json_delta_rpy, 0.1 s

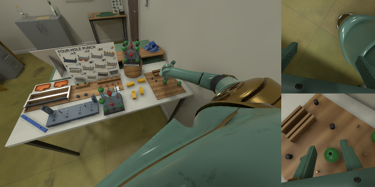R 464 -607 877, 36 -56 -75, -85 -53 0, 44. L 97 335 749, 0 0 -100, 0 -100 0, 110. Base. Head -38 51. Camera 109 -47 1418, 49 -39 -78, -62 -79 0

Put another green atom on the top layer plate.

{"right": {"position": {"x": 0.5, "y": -0.3, "z": -1.2}}}
